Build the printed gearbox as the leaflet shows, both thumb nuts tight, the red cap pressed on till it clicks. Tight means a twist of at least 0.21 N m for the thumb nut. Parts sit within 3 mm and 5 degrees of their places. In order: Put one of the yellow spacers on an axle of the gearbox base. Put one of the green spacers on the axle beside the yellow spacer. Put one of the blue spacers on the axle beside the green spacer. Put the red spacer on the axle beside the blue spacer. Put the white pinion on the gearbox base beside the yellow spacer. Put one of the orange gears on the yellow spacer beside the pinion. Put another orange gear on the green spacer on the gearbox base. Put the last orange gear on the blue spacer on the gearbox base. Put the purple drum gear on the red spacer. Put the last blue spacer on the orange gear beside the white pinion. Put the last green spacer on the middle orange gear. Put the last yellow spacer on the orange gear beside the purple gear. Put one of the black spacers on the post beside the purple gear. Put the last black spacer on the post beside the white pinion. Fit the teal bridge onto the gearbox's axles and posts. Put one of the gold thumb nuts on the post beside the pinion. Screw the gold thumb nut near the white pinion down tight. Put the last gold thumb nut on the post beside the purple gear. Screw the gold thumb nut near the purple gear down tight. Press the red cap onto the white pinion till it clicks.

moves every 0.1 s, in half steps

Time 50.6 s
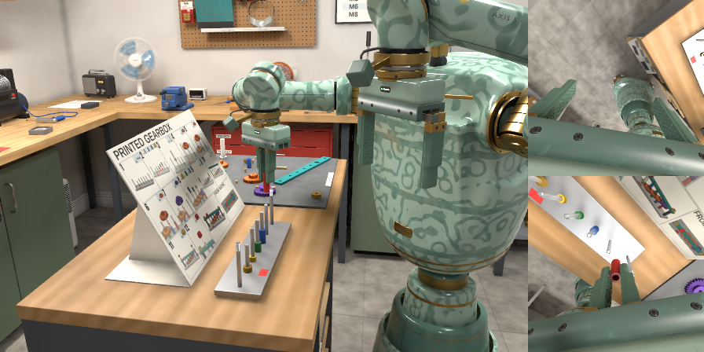C519 R499592502500600501431499572013e488553574 L544555403500600500451500587110e612523396

R504530472
R501518494
R500506500
hold
R500500500
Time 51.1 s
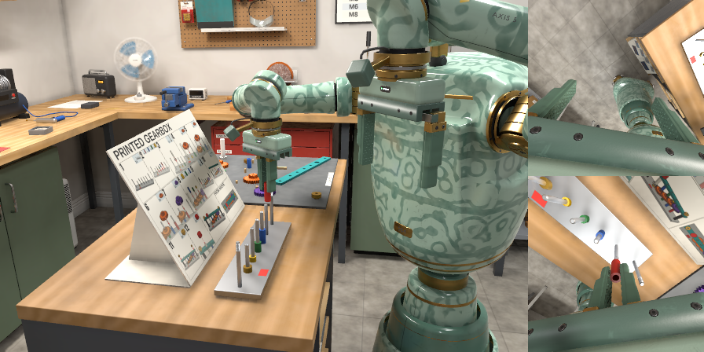C519 R499595500500600500431500572013e488556571 L544555403500600500451500587110e612523396

R499500502
R495502502
R491506500
R494508499e500514496
R498510499
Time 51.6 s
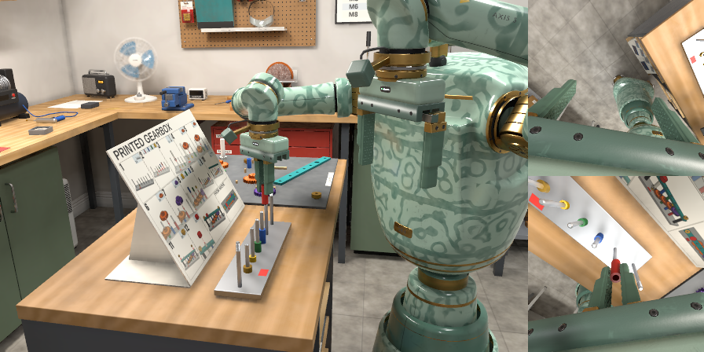C519 R497597500500600500431500573013e488558570 L544555403500600500451500587110e612523396

R500512500
R502518501
R500534500
R498546499
R500548500
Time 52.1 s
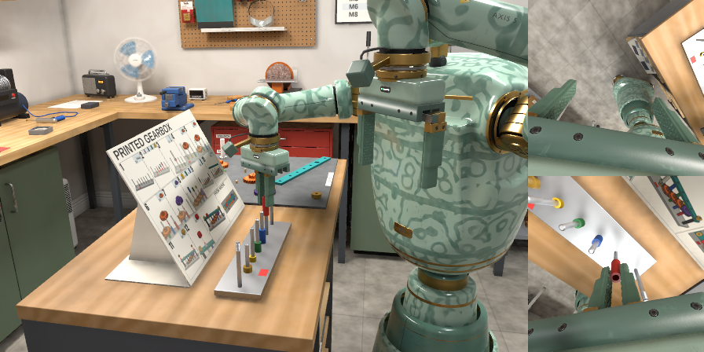C519 R498605500500600500431500572013e489563570 L544555403500600500451500587110e612523396

R499550502
R499548502e506542501
R499542502e506540501
R499528502
R499516502
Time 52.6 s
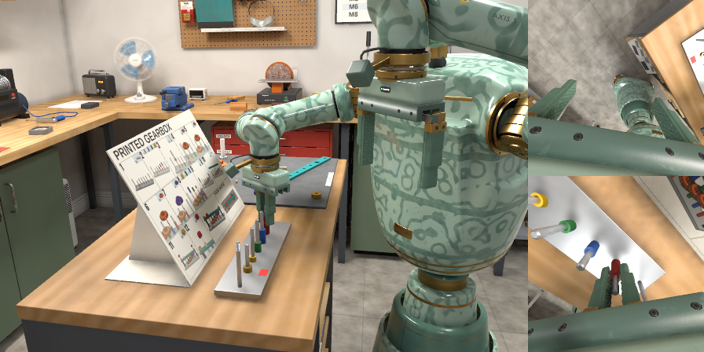C519 R498616500500600500431500572013e490573571 L544555403500600500451500587110e612523396

R499508502
hold
hold
R499502502502500501514
R499502502502500501510
R500500500
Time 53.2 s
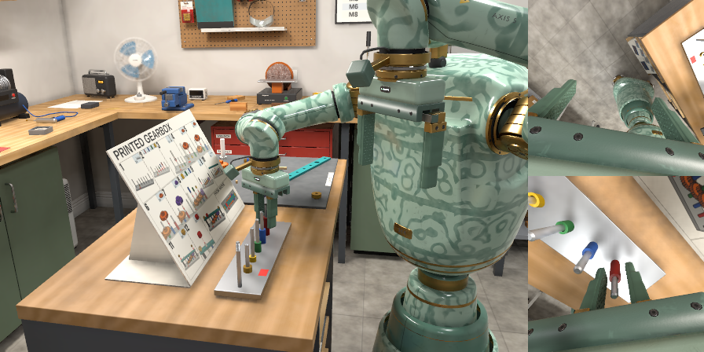C519 R497617500499600500431499572023e490574571 L544555403500600500452500587110e612523396

hold
R503484499
R502460501
R500436504
R496420511500498500500
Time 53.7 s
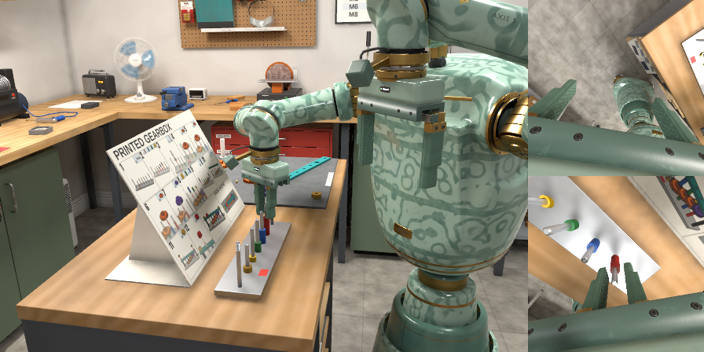C519 R497609500499600500431499572023e489567571 L544555403500600500451500587110e612523396

R491424534500496500514e495450529
R485446569501492498500e501470564
R480468596501490498500e508484593
R477484608500490500500e518496605
R477494608500488500500e527504606
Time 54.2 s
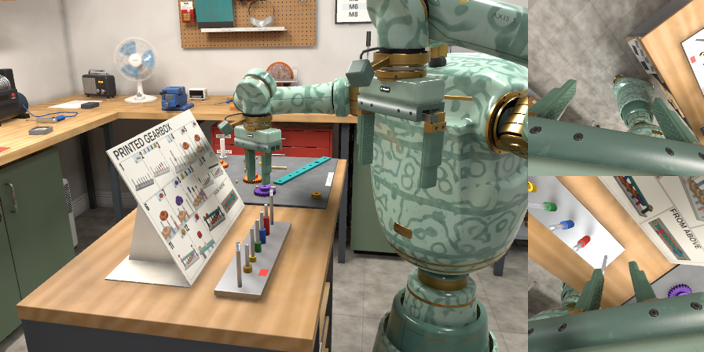C519 R493596519499600500426500567037e490559590 L544555403500600500451500587110e612523396

R477498608501488498500e534504601
R476500607503488499500
R476502607503490499500
R476502607503490499500
R474504606502488501500
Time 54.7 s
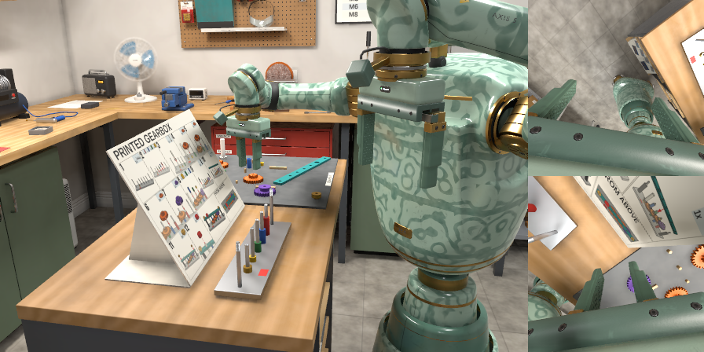C519 R486595548500600500419500559037e502560616 L544555403500600500451500587110e612523396

R473504608502488501500
R475500609503488499500
R475498609502490501500
R473498608500490500500
R473498608500488500500
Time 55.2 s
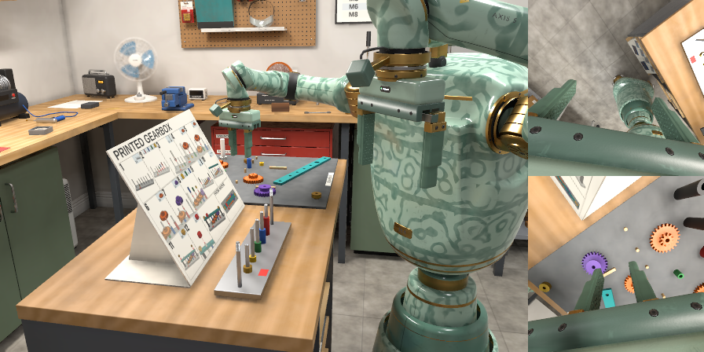C519 R479596577500600500413500550037e520554635 L544555403500600500451500587110e612523396

R476498607502488501500
R476498607502488501500
R476498607502490501500
R476498607502490501500
R475496605502488501500
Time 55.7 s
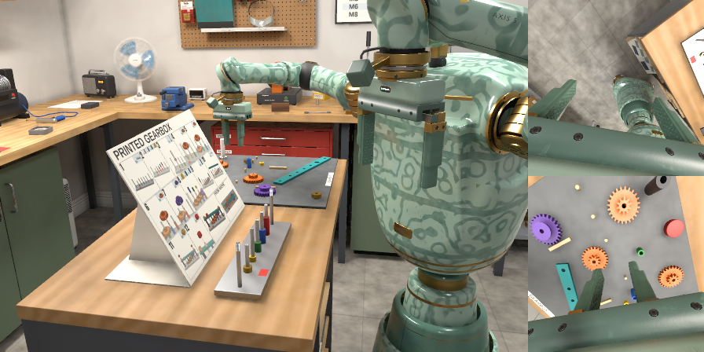C519 R471595607500600500409500541037e534548643 L544555403500600500451500587110e612523396

R475496605502488501500
R475498605502488501500
R475500605500488500500e504510502
R476502603502490501500
R476504603502490501500
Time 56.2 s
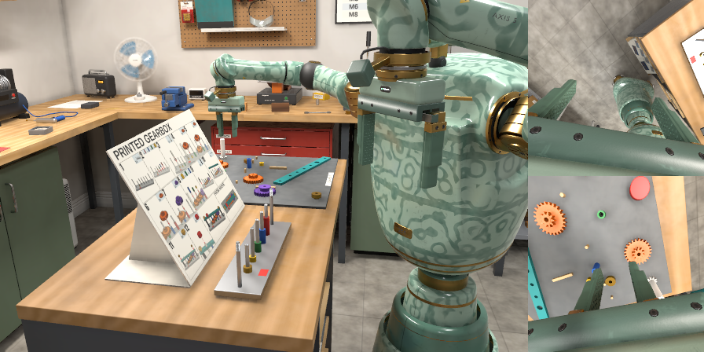C519 R465595635500600499405500530037e536548644 L544555403500600500452500587110e612523396

R474504606502488501500
R470506605502488501500
R469510602502488501500
R478520577502492501500
R491532541504496502500
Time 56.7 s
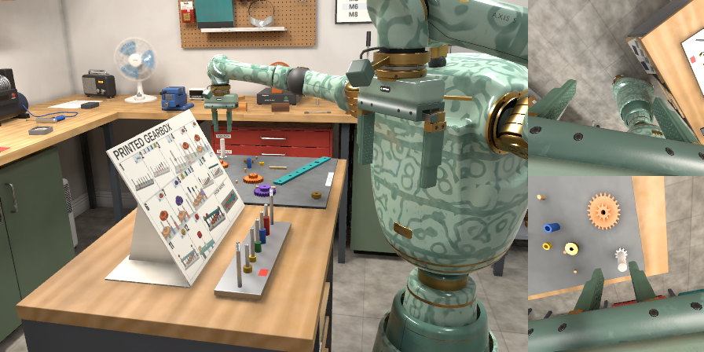C519 R458598662500600499402501521037e525553639 L544555403500600500451500587110e612523396

R499528515
R500512504
hold
hold
hold
